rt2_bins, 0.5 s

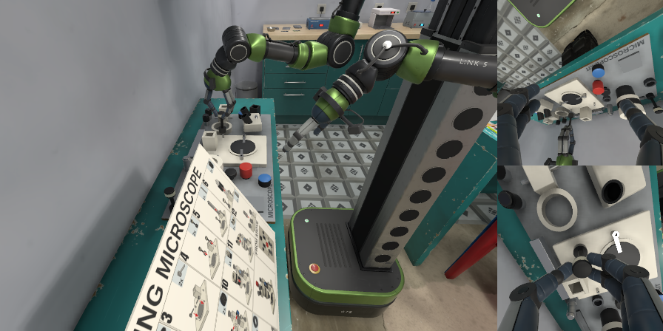R 547 -68 911, 0 0 -100, -97 25 0, 16, tips 0 -16 145, 12 17 146, -12 16 146. L 294 167 962, 39 -32 -87, 63 78 0, 109, tips 0 64 145, 12 -62 147, -12 -62 147. Base. Camera 394 696 1279, 6 -78 -62, -100 -6 -2

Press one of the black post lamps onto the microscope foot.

0 129 127 116 128 134 129 254 128 128 128 128 128 128 128 128 128 128 128 128 128 128 128 34 128 128 128 128 128 128 128 128 128 128 128 128
